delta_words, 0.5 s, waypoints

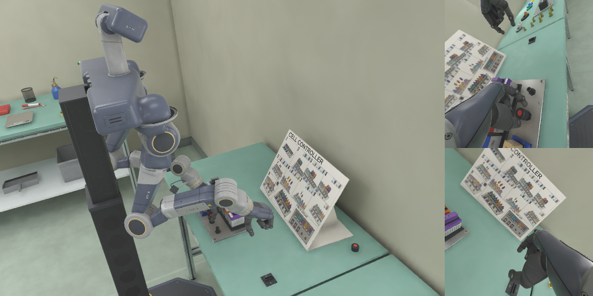R 43 843 939, 0 100 0, 89 0 46, 26, tips 15 19 124, 15 75 126, 6 43 74, -10 40 66, -21 39 60. L -134 943 1151, 2 100 2, -89 1 46, 6, tips -1 -31 125, 31 -60 125, 7 -44 70, -10 -42 62, -21 -40 57. Base. Camera 986, -5 49 87, 100 9 0

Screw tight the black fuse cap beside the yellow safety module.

R away 1 tipaway 0 close 1t500500500i500500500m500500500r500500500l500500500 L left 1 down 1 open 4t518501499i485500499m500500500r500500500l500500499 B500500500
